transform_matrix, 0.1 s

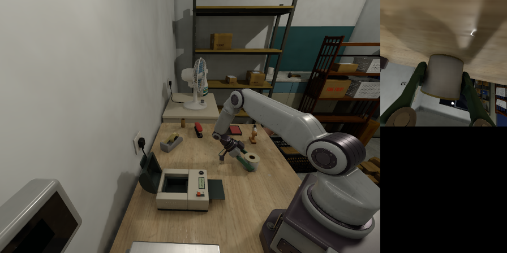R 293 -221 32, -68 -39 -62, 50 -87 0, 71. Camera 66 398 572, 64 -59 -50, -68 -73 0
matrix: 0.534 0.500 -0.682 0.293 0.310 -0.866 -0.392 -0.221 -0.787 -0.002 -0.617 0.032; gripper: 0.071

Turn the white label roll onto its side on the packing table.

matrix: 0.539 0.500 -0.678 0.293 0.309 -0.866 -0.392 -0.220 -0.784 0.001 -0.621 0.037; gripper: 0.060
